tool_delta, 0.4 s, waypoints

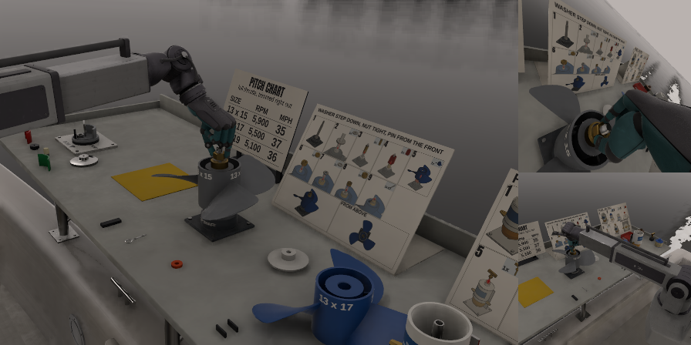R -78 453 1177, 0 100 0, 93 0 -37, 4, tips 14 30 121, 16 66 123, 6 32 79, -8 29 71, -16 30 61. Base. Camera 1470, 1 39 92, 100 -4 0

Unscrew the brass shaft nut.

R498500501500500458496t506529486i505468488m501499495r500499494l500500498 B500500500
